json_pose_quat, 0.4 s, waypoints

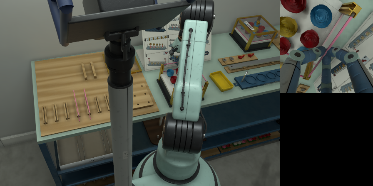R 487 -255 127, 2 2 -100, 100 -1 2, 0, tips 0 -10 146, 5 3 146, -5 3 145. Base. Camera -389 317 1030, 60 -26 -75, -32 -94 7
{"arm": {"position": [0.487, -0.255, 0.127], "rotation": [0.001, 0.709, 0.705, 0.014], "gripper": 0.000, "thumb": [0.000, -0.010, 0.146], "index": [0.005, 0.003, 0.146], "middle": [-0.005, 0.003, 0.145]}, "base": [0.000, 0.000, 0.000]}

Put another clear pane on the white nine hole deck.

{"arm": {"position": [0.487, -0.255, 0.123], "rotation": [0.000, 0.709, 0.705, 0.015], "thumb": [0.000, -0.012, 0.146], "index": [0.007, 0.004, 0.146], "middle": [-0.007, 0.004, 0.146]}}
